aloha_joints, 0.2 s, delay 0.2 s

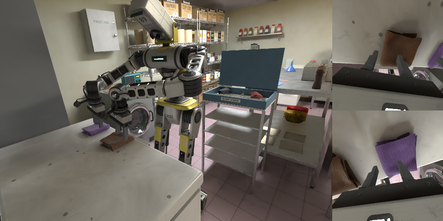R joints 60 28 -67 89 58 -106 56, 468 -160 913, -1 -18 -98, -4 -98 18, 55. L joints 72 28 -84 87 80 -78 56, 473 69 913, -1 -18 -98, -4 -98 18, 52. Torso joints 468. Base. Camera 834 688 1266, -69 -63 -34, -66 75 -6
[1.262, 0.485, -1.469, 1.523, 1.405, -1.362, 0.973, 0.48, 1.045, 0.485, -1.163, 1.560, 1.004, -1.851, 0.973, 0.50, 0.468, 0.000, 0.000, 0.000]

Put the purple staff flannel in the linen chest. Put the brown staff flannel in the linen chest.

[1.257, 0.478, -1.467, 1.518, 1.401, -1.355, 0.983, 0.48, 1.046, 0.478, -1.169, 1.553, 0.998, -1.846, 0.964, 0.50, 0.468, 0.000, 0.000, 0.000]
